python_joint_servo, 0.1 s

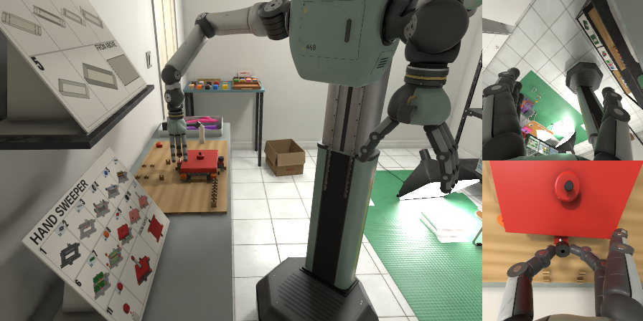R joints 53 89 -92 102 -50 -6 45, 332 -524 891, 3 5 -100, 57 82 6, 18, tips 0 -19 145, 23 84 143, 0 17 146, -23 87 141. L joints -31 133 20 119 -56 23 -125, 455 359 1158, 0 0 -100, 0 -100 0, 126, tips 0 76 145, 23 -74 147, 0 -74 147, -23 -74 147. Torso joints 885. Base. Camera 1032 502 1400, -66 -63 -41, -69 72 0
right.servo_j([0.931, 1.545, -1.599, 1.784, -0.875, -0.107, 0.787])
right.gripper.move(0.018)
right.move_thumb(0.000, -0.019, 0.145)
right.move_index(0.023, 0.084, 0.143)
right.move_middle(0.000, 0.017, 0.146)
right.move_ring(-0.023, 0.087, 0.141)
left.servo_j([-0.536, 2.320, 0.354, 2.072, -0.983, 0.399, -2.181])
left.gripper.move(0.126)
left.move_thumb(0.000, 0.076, 0.145)
left.move_index(0.023, -0.074, 0.147)
left.move_middle(0.000, -0.074, 0.147)
left.move_ring(-0.023, -0.074, 0.147)
torso.move(0.885)
base.move(0.000, 0.000, 0.000)

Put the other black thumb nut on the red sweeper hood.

right.servo_j([0.927, 1.544, -1.602, 1.780, -0.868, -0.106, 0.784])
right.gripper.move(0.004)
right.move_thumb(0.000, -0.008, 0.141)
right.move_index(0.023, 0.088, 0.140)
right.move_middle(0.000, 0.002, 0.139)
